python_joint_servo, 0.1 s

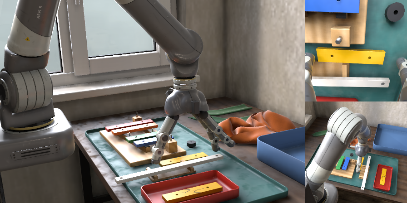R joints 68 24 51 125 -40 50 -13, 449 -168 796, 0 0 -100, 100 1 0, 152, tips 0 -92 176, 30 123 158, 0 90 179, -30 121 161. Torso joints 605. Camera 22 -1067 1197, 34 91 -25, 93 -36 -5
arm.servo_j([1.191, 0.411, 0.889, 2.177, -0.699, 0.878, -0.230])
arm.gripper.move(0.152)
arm.move_thumb(0.000, -0.092, 0.176)
arm.move_index(0.030, 0.123, 0.158)
arm.move_middle(0.000, 0.090, 0.179)
arm.move_ring(-0.030, 0.121, 0.161)
torso.move(0.605)

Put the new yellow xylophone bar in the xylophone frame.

arm.servo_j([1.217, 0.401, 0.902, 2.205, -0.696, 0.859, -0.228])
arm.move_thumb(0.000, -0.088, 0.177)
arm.move_index(0.030, 0.125, 0.158)
arm.move_middle(0.000, 0.086, 0.179)
arm.move_ring(-0.030, 0.125, 0.157)
